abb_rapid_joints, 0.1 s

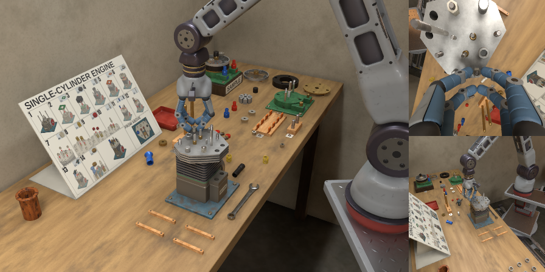R joints 30 22 109 0 49 -25, 726 -256 188, 0 0 -100, 100 -9 0, 13, tips 20 -14 145, 18 15 146, -18 7 144, -18 -7 143. Torso joints 399. Base. Camera 752 757 761, -4 -85 -52, -100 5 0
MoveAbsJ [30.2,22.4,108.5,0.1,49.1,-25.3], vmax, fine, tool0;
g_MoveTo 12.6;
Set_thumb [19.6,-13.8,145.3];
Set_index [18.4,14.8,146.3];
Set_middle [-18.4,7.1,143.5];
Set_ring [-18.4,-7.4,143.4];
Set_torso [398.9];
Set_base [0.0,0.0,0.0];

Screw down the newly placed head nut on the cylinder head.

MoveAbsJ [29.6,23.2,107.2,0.1,49.7,-55.7], vmax, fine, tool0;
g_MoveTo 13.1;
Set_thumb [19.6,-14.3,144.6];
Set_index [18.4,14.5,145.6];
Set_middle [-18.4,7.2,142.9];
Set_ring [-18.4,-7.5,142.8];
